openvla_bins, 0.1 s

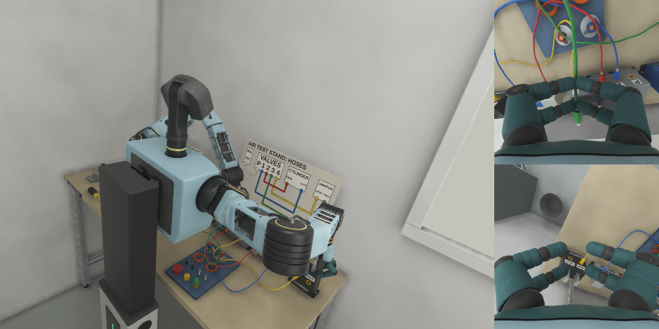R 205 350 892, -15 91 39, -97 -22 14, 22, tips 19 -19 109, 19 19 109, -19 19 109, -19 -19 109. L -68 240 1180, -5 89 44, -57 -39 72, 0, tips 19 6 110, 19 -8 110, -19 -7 110, -19 7 109. Base. Camera 856, 15 -91 -39

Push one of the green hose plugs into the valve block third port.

128 128 128 128 128 128 51 128 128 128 128 128 128 128 128 128 128 128 128 124 141 135 129 118 127 1 128 128 128 128 128 128 128 128 128 128 128 128 128 128 128
